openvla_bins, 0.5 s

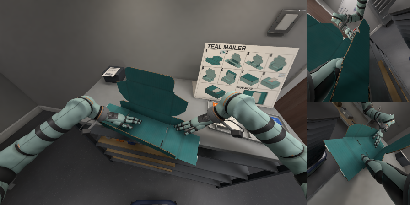R 190 136 466, 12 71 69, -97 -6 23, 26, tips 47 87 62, 22 121 81, 6 130 84. L -145 122 503, 12 66 74, -98 22 -3, 22, tips 46 -88 62, 22 -120 81, 6 -125 89. Base. Head 0 31. Camera 1269, 0 -70 -71

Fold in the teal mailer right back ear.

131 117 139 129 124 124 75 128 128 128 128 128 128 126 127 129 128 126 128 128 128 128 25 128 128 128 128 128 128 127 126 127 128 128 128 128 128
